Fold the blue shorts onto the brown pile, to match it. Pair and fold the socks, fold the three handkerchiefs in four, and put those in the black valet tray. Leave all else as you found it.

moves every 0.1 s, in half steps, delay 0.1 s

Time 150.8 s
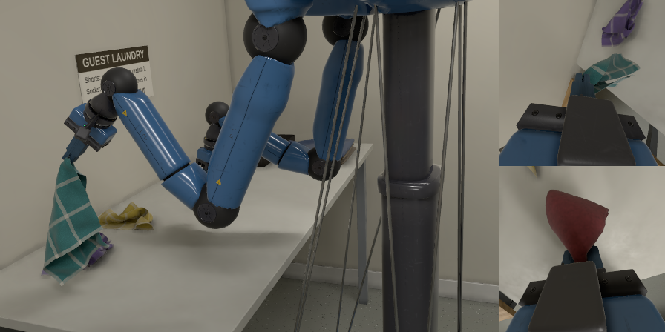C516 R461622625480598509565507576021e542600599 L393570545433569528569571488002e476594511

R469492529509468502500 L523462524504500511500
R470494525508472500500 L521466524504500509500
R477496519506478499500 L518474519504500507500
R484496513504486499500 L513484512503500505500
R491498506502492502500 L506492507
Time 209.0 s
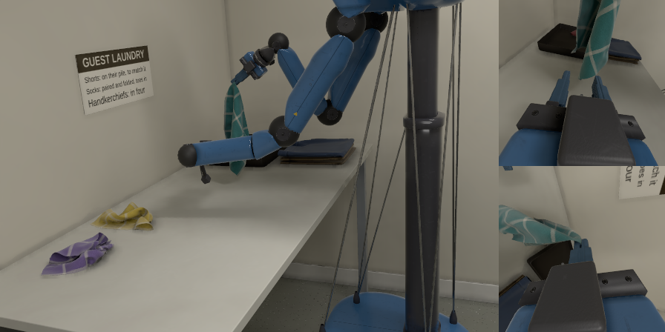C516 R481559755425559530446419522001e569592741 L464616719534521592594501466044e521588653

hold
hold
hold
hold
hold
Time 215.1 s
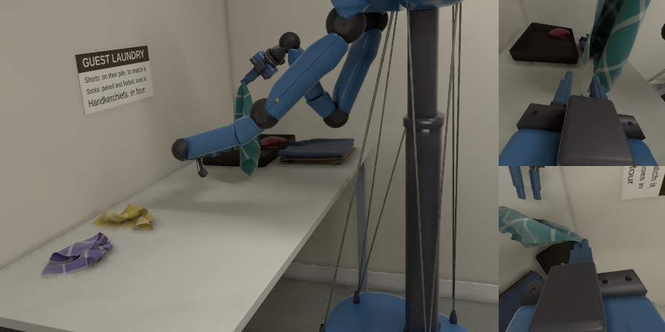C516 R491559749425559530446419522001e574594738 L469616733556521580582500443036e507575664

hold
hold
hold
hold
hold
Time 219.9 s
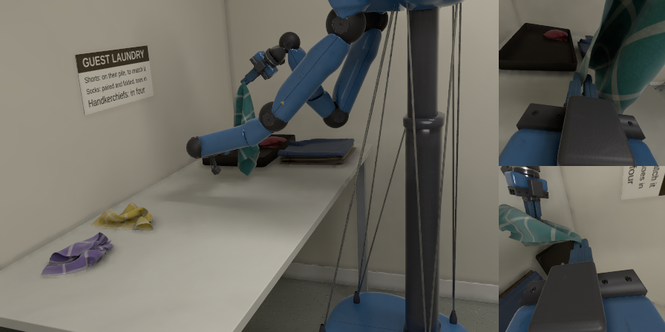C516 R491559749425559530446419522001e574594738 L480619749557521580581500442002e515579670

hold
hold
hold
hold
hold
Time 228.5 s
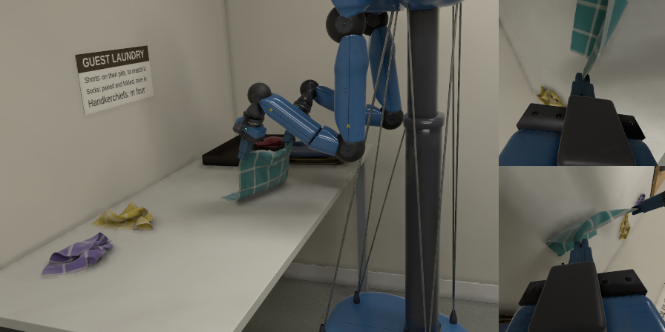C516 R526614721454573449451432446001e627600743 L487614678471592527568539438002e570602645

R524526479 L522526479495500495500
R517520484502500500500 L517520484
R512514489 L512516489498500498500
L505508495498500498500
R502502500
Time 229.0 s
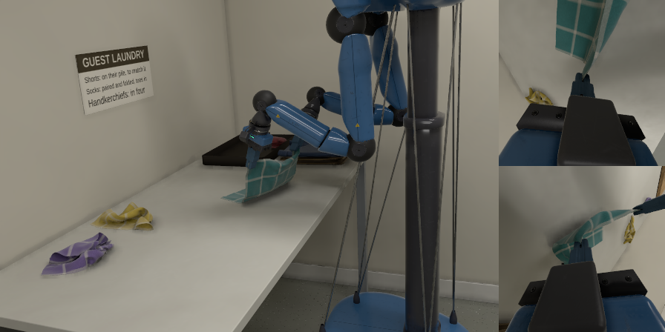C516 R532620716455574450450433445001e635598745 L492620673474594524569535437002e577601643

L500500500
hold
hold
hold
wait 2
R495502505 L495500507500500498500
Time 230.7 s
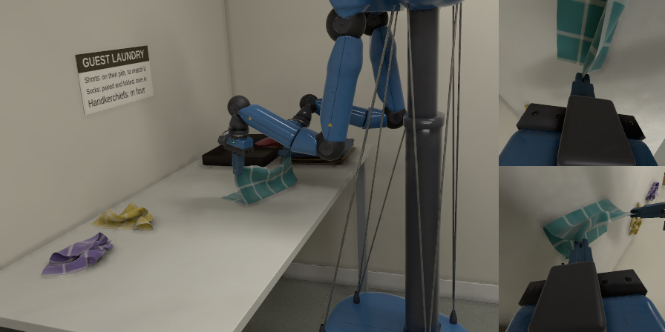C516 R523627723452574453447433448001e629600743 L481628684490599510569514429002e554600652

R482530510498500502500 L476532523484500483500
R481530508 L476534523482500483500
R483532506 L478536523482500483500
R483534506498500502500 L478536521482500483500
R485534507 L479536519482500483500
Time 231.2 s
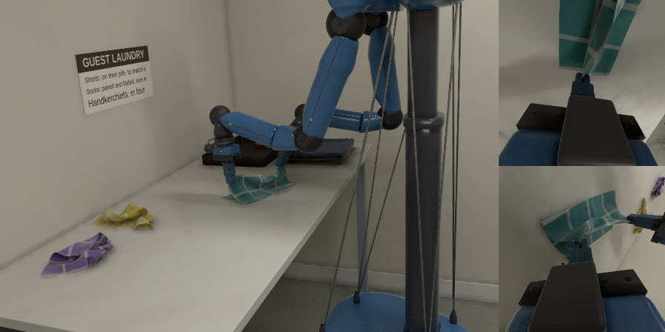C516 R517637726451573452448432449001e625601743 L474639692509599492569488429002e539595661

R489534504498500500500 L483536516483500485500
R490532502498502502500 L488536511485500487500
R492526500 L491528508490500490500
R496518499498500500500 L495518505494500493500
R498508500 L498508502497500496500
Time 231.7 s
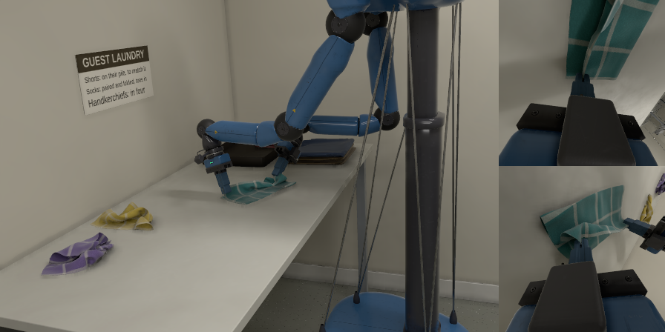C516 R514646727450571451449430450001e622601743 L469649696523595477566468433002e525586670

L500502500
L502500500
hold
hold
hold
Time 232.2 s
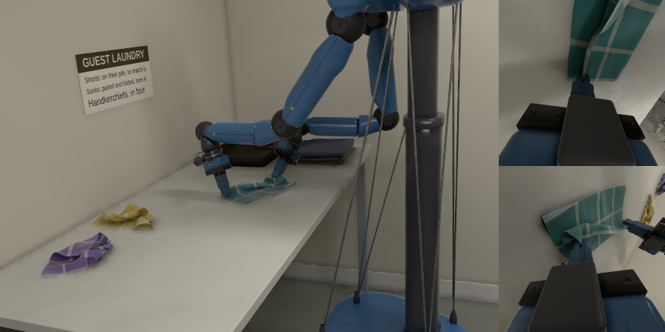C516 R514647727450571451449430451001e622601743 L469650696524594476566466433002e524585671

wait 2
R496500499 L500502500
R488502500
R480504502 L500504500
R474506503 L498506500
R472506504500500502500 L498508500498500500500
R474506503 L500508500
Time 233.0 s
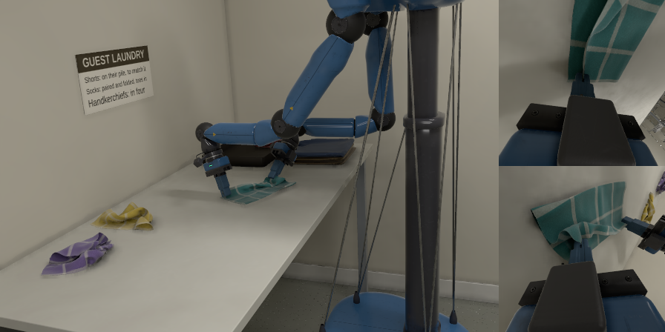C516 R509648727450571450449429451001e618601744 L469651696524594476566466433002e524585671

R478504504 L500506500
R486502503 L500504500
hold
R498500500
hold
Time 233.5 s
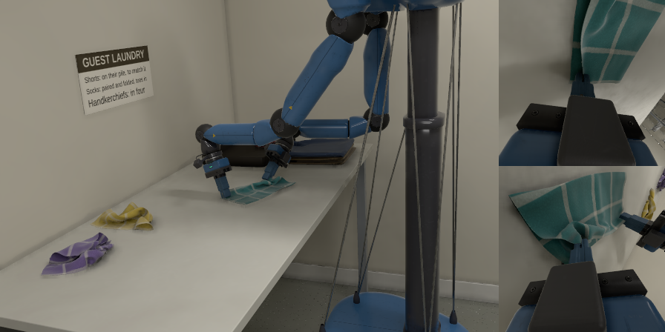C516 R504649728449571451450429451001e613602744 L469652696524594475566465433002e523585672

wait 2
R500504502
R501508506
R502510510
R505508515
R510504518
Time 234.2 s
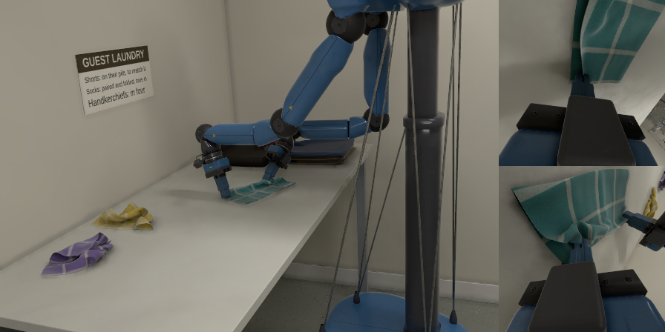C516 R505651730449570451450429451001e613602744 L469652696524594475566465433002e523585672

R515502521
R515500521
R513500522
R513500522
R512500520
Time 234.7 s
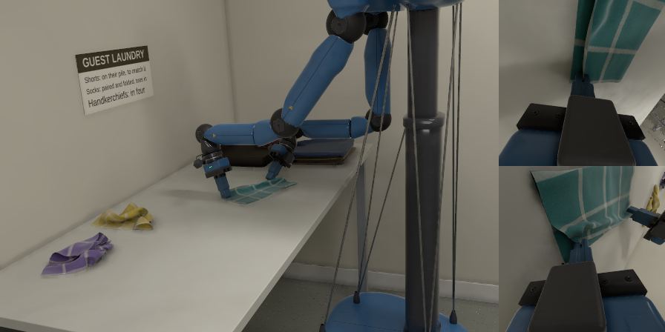C516 R508651736449570451450429451001e615602744 L469652696524594475566465433002e523585672

R509500514
R506500511
hold
hold
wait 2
R496500503
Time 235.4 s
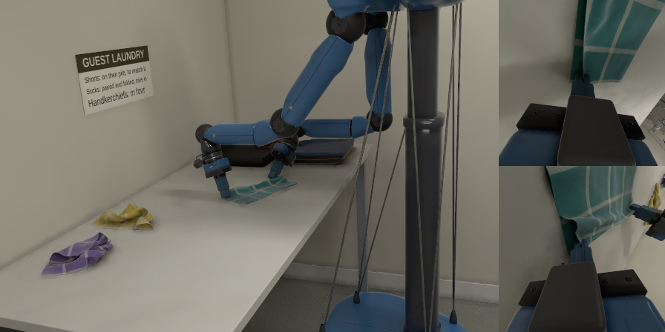C516 R510651739449570451450429451001e616602743 L469652696524594475566465433002e523585672

R495498507
R493496507500498498500
R491496508
R491498508502500500500
R493498507
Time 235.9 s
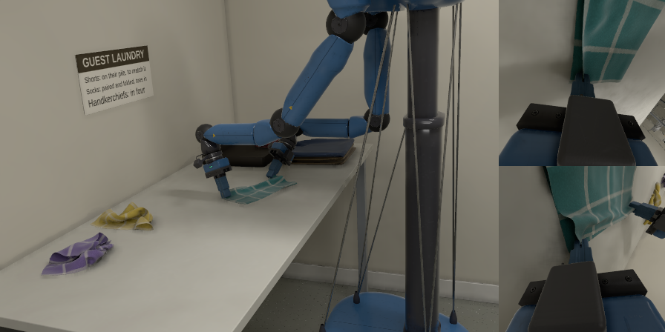C516 R509651741450571450449429450001e613602744 L469652696524594475566465433002e523585672

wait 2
R500500500
hold
R500498500500500500515 L500502500500500500515
R500496500 L500500500
R500494500500500500522 L502498498500500502522
R500494500 L502498498
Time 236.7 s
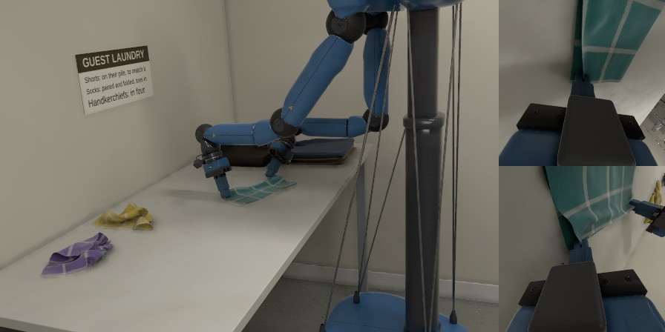C516 R508650742450571451449430450001e613602744 L469652696524594475566465433002e523584672

R500492500 L500498500
R500492500 L500500500
R500494502 L498498502
R508494509 L490496510502502502500
R518492519 L482494520505502505500
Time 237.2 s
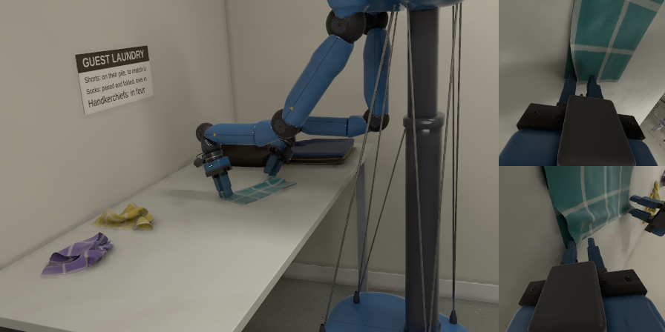C516 R508648742450571451449430450023e613602744 L469651696524594475566466433024e524585671

R528488525 L476488523510500508500
R530480525502500498504 L473482520515500513500
R528470519507500493500 L474472514518500519500
R525464511510500490506 L479464506521500520505
R521462504512500487500 L485460495522500520500
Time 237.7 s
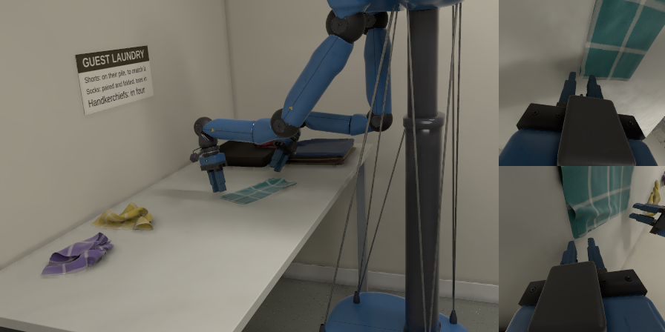C516 R515643748452573452448432449023e616602742 L462647701513598486568480430024e524586671

R516464497513500485505 L490460482523500522504
R513468493515500485500 L489460466523500522500
R512470491515500485503 L486462452521500520505
R511472492513500485500 L484466442520500518500
R509476492512500487500 L485470438518500519500
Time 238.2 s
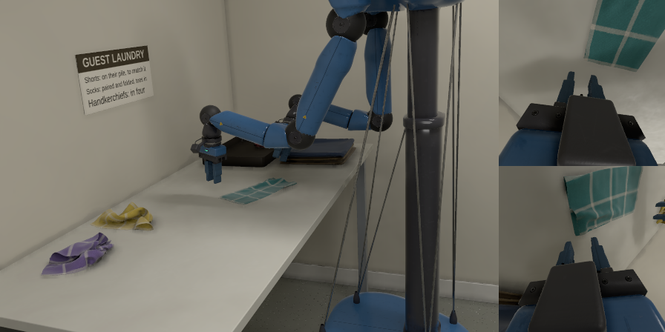C516 R519635747461584462440445442035e615602743 L459637696495600505569507428029e535594660

R507484493510500490500 L489476445515500513500
R505488495507500493500 L492482461510500508500
L496490480505500505500
L499498494
hold
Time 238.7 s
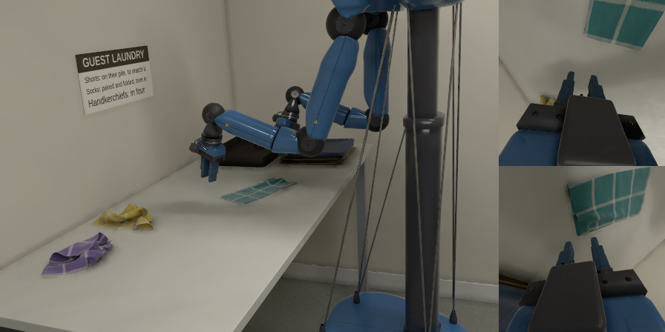C516 R521630745469590470435457437035e613602744 L456630682482597519567526431029e541597652

R500500500 L500500500
hold
hold
hold
hold
R491500488504498497505
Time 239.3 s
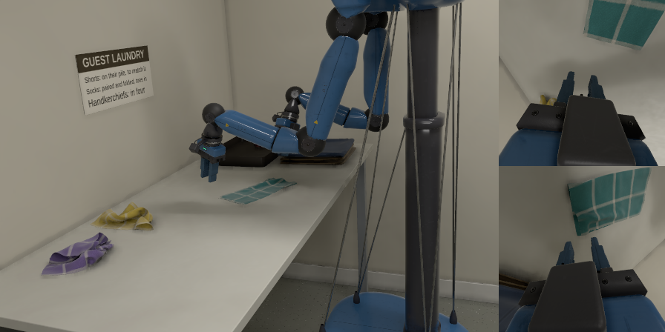C516 R521630745469590470435457437035e613602744 L456630682482596519567526431029e541597652

R482502471507498493506
R470506453510500490500
R462510443514500487510
R456514436515500485500
R456520434515500485504
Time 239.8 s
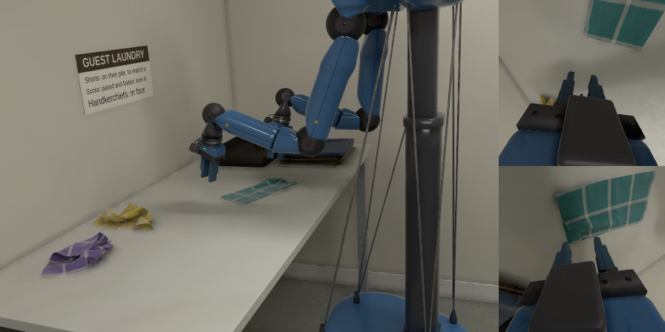C516 R514632734478595478432469433045e604602745 L456630682482596519567526431029e541597652

R458524433515500485500
R458526435515500485500
R458532433517500482500
R460540435515500483503
R469546449514500487500
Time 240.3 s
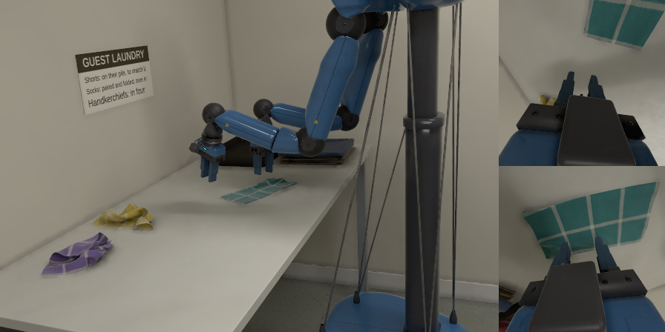C516 R502640716494600494429492430052e584597739 L456630682482596519567526431029e541597652

R481550469510500490500
R491546488505500495500
R500534498
R500518502
hold
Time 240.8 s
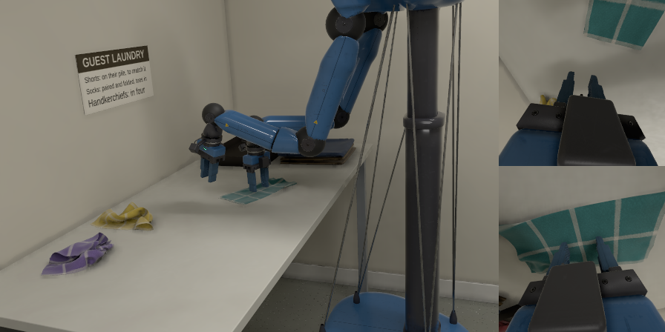C516 R498651710501600501429501430052e574593733 L456630682482596519567526431029e541597652

R500500500
hold
hold
hold
hold
R500502500
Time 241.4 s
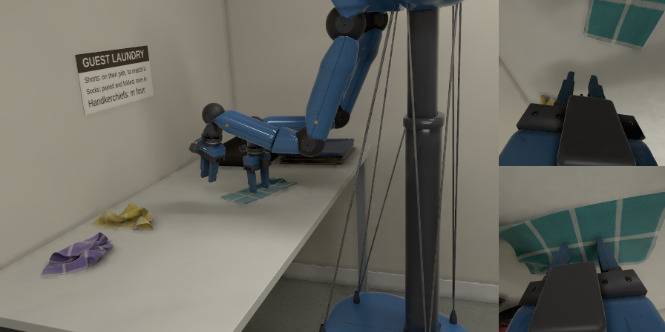C516 R498652710500600501429501430052e574593733 L456630682482596519567526431029e541597652

R500504500
R500506500
R500506500
R500506500
R502506500500500500490
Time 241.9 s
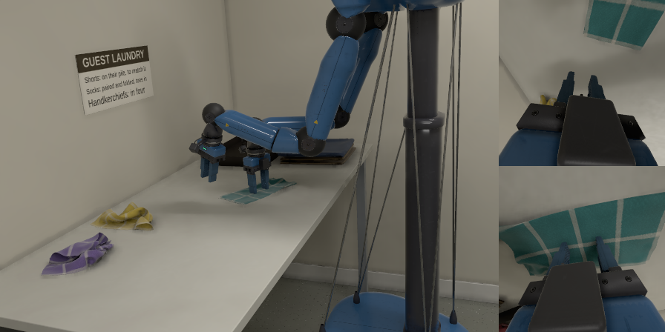C516 R498653710500600500429500430052e574593733 L456630682482596519567526431029e541597652

R502506500500500500490
R500506500500500498490
hold
R502506502502500500500
hold
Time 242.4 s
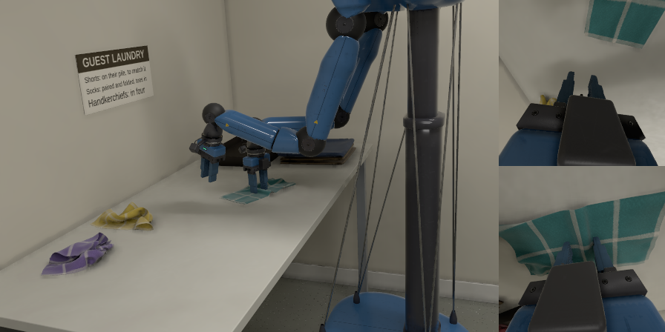C516 R498653710500600500429500430042e574593733 L456630682482596519567526431029e541597652

R502506502500500500494
hold
hold
hold
R502506500502500498492
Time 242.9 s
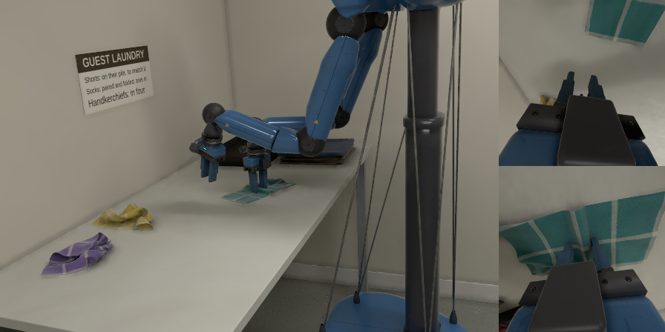C516 R498653710500600500429500430036e574593733 L456630682482596519567526431029e541597652

R502504500
R502504502500500500500
R502506502
R502506502500500500492
hold
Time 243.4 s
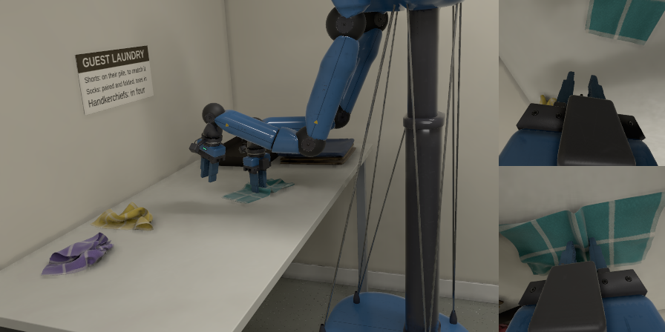C516 R498653710500600500429500430022e574593733 L456630682482596519567526431029e541597652

hold
hold
R502506500502500498493
hold
R502506502500500500500
hold
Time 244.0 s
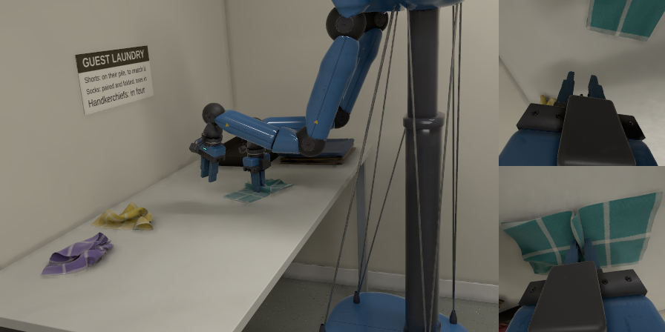C516 R498653710500600501429501430014e574593733 L456630682482596519567526431029e541597652

R502504502500500500494
R502506502
hold
hold
R502506500500500498495
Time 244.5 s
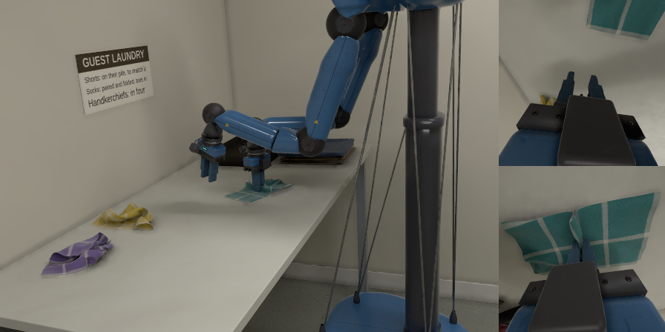C516 R498653710500600500429500430007e574593733 L456630682482596519567526431029e541597652

hold
hold
R502506502
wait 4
R500488500
R502472500
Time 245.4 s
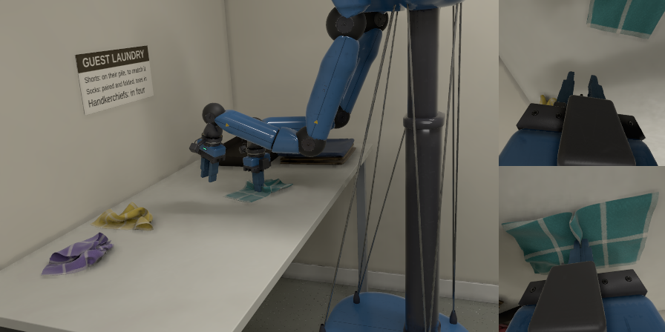C516 R498653710500600500429500430002e574593733 L456630682482596519567526431029e541597652

R500452500
R500436502500502502500
R500420502503504505500
R501414506504508511500
R499414515508512517500
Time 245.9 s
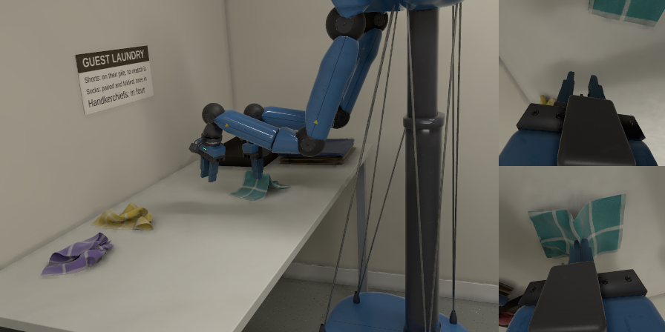C516 R498638710498600501428499431002e574593733 L456630682482596519567526431029e541597652

R496420521508516521500
R496438529504520522500
R496456538502522520500
R492468549502524520500
R487472558500524520500
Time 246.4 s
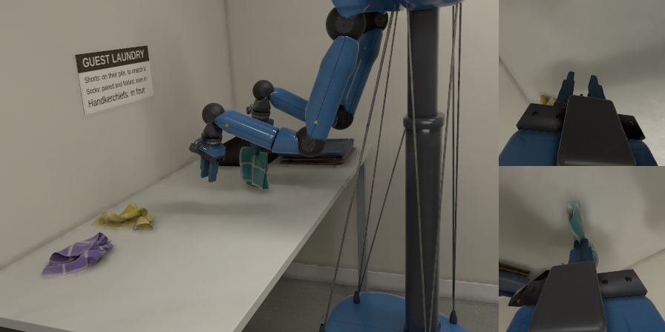C516 R497619717480598507419487443002e578595734 L456630682482596519567526431029e541597652

R487474566500524520500
R486478572500524520500
R483482577498524521500
R482484581498524521500
R484486581500524518500
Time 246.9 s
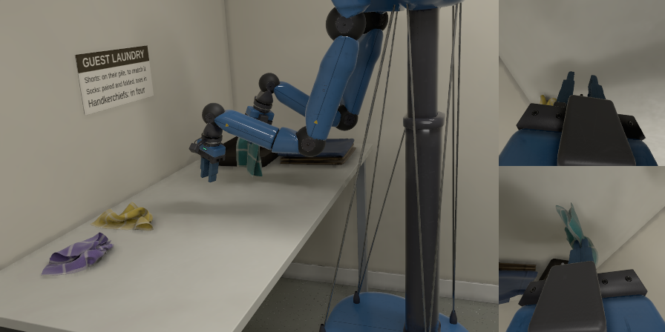C516 R493613735464592513412470463002e583597740 L456630682482596519567526431029e541597652

R486490579500524518500
R486494579500520518500
R485496577497516515500
R483496577497514513500
R484496579497512513500
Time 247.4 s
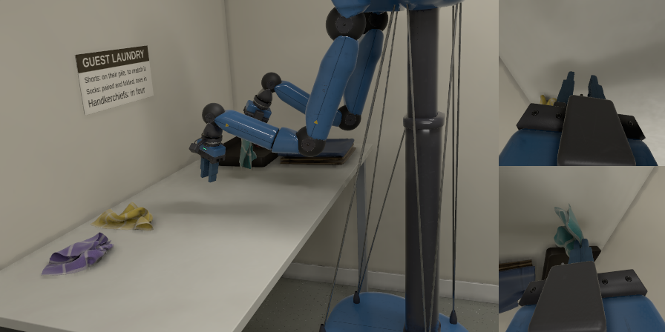C516 R488610757452586519413455482002e587599745 L456630682482596519567526431029e541597652

R484496581497512513500
R482496581495512513500
R482496583495512513500
R483496585497512513500
R483498585496512511500
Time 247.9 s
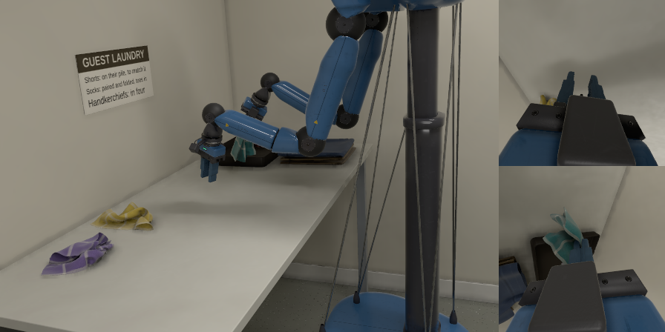C516 R484610778445581521417445493002e585598751 L456630682482596519567526431029e541597652

R482498583496512511500
R485498585497512513500
R487498584497512513500
R487496584495512513500
R487498584495512513500
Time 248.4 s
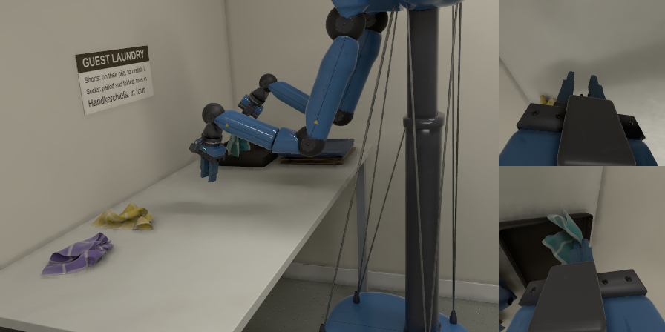C516 R479609802439575524423436505002e582596758 L456630682482596519567526431029e541597652

R487498584496512511500
R488500582498510509500
R490502582497506507500
R491502584497504507500
R491502584497506507500
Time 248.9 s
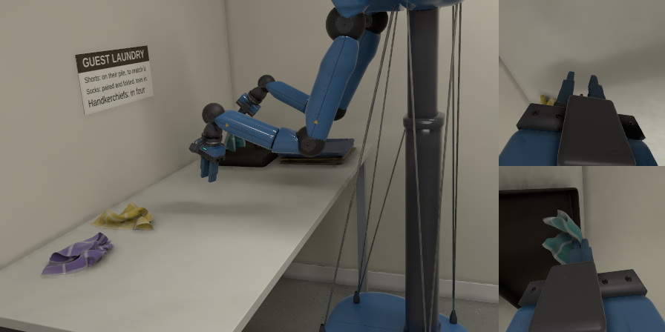C516 R475609827434570527431429515002e577592768 L456630682482596519567526431029e541597652

R493504583497506507500
R493506583497506507500
R492508581497506507500
R493508577497504507500
R496506570497504505500
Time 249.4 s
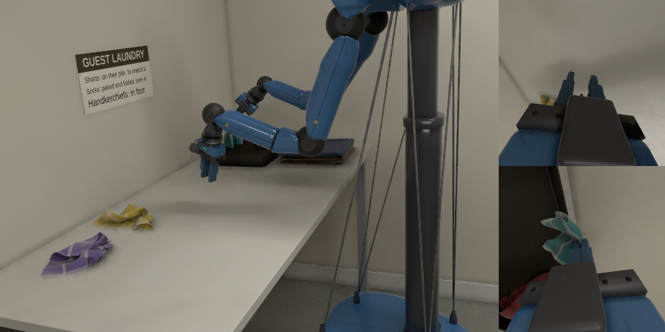C516 R472611851431566528437425521002e571584781 L456630682482596519567526431029e541597652

R499504555499504504500
R499502537
R499500516
hold
R500500498
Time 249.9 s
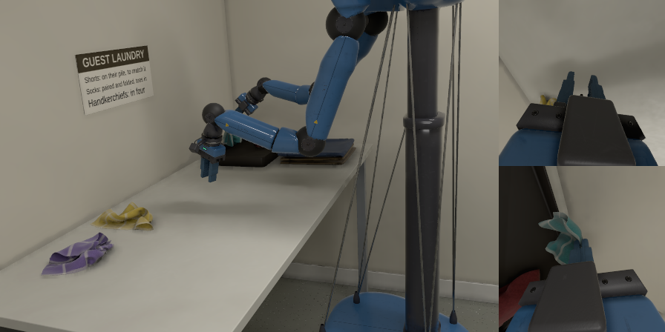C516 R471612864429564529440423524002e568578789 L456630682482596519567526431029e541597652

hold
hold
hold
hold
R500498500
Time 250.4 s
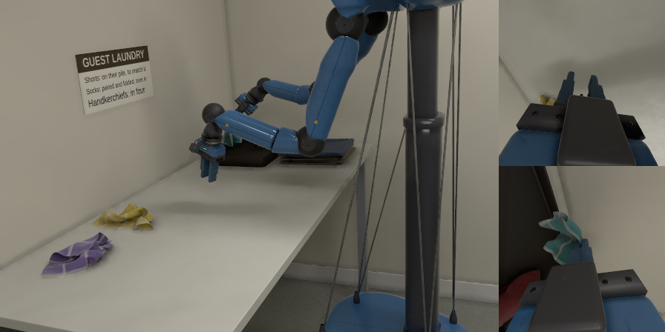C516 R471613864429564529440423523002e568578789 L456630682482596519567526431029e541597652

hold
hold
hold
hold
hold
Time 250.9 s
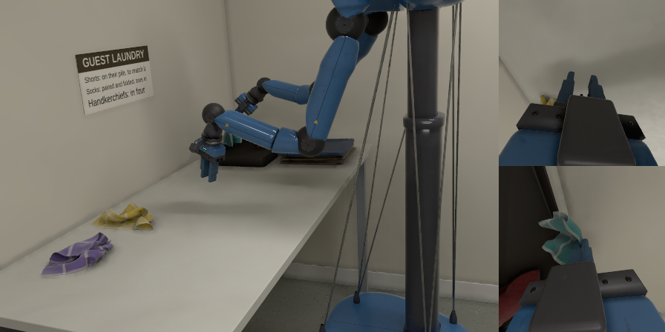C516 R471613864429564529440423523002e568578789 L456630682482596519567526431029e541597652

hold
R493500504500500502500
R483500506501500504500
R473498510501502506500
R468500511502502508500
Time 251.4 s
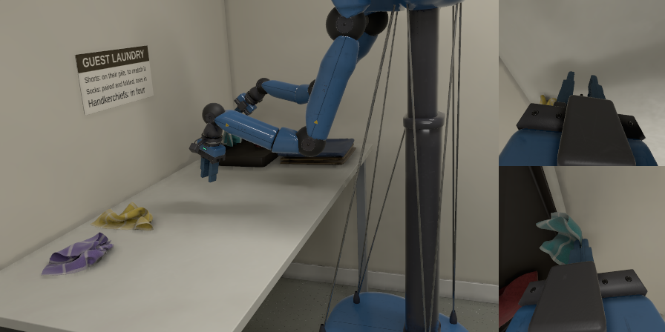C516 R469613865428563529441423523002e567576790 L456630682482596519567526431029e541597652

R464502514502500510500
R464508514502500508500
R470518512504500507500
R483530508503500505500
R504536499
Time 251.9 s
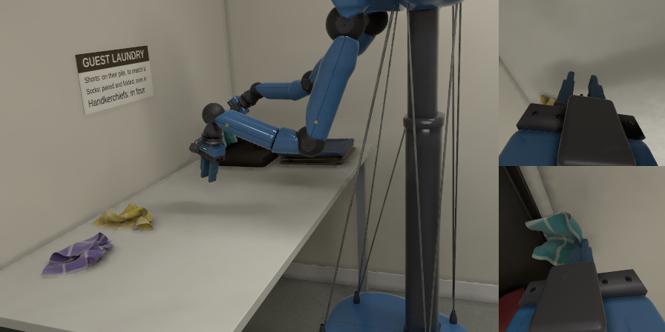C516 R459615868424557531447418522002e560568795 L456630682482596519567526431029e541597652

R521534492
R532532487
R534526487500500498500
R536524484
R536524484497500496500
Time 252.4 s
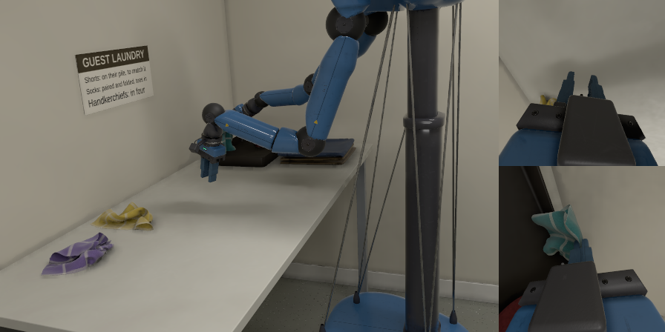C516 R465624866424557531447418522002e564573793 L456630682482596519567526431029e541597652

R534526485497500496500
R532526485499500496500
R532528487499500496500
R530530488497500495500
R528532488497500495500
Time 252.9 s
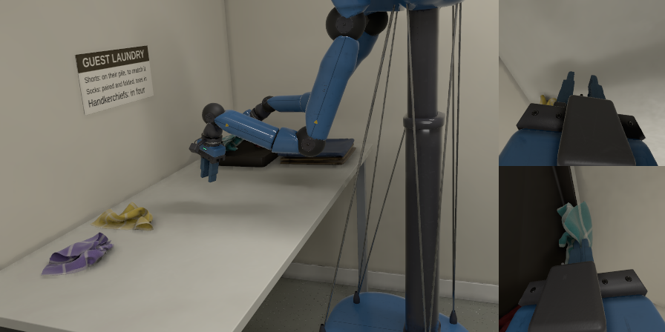C516 R473631863426560530445420523002e571581787 L456630682482596519567526431029e541597652

R528532488499500496500
R528534488497500495500
R526532488497500495500
R526530488499500494500
R522528489499500496500
